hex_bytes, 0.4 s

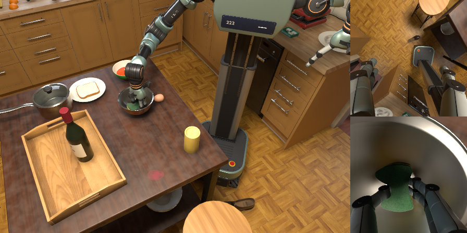R -180 942 892, -1 100 0, 74 1 -67, 17, tips 0 -36 145, 12 -2 146, -12 -2 146. L 573 577 752, 0 100 0, -96 0 29, 126, tips 0 75 145, 12 -74 147, -12 -74 147. Camera 974, 0 75 66, 100 0 0

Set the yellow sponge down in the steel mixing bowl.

79F7587FB800800800FB5800800800800800800800800800800801800800800800000800800800800800800800800800
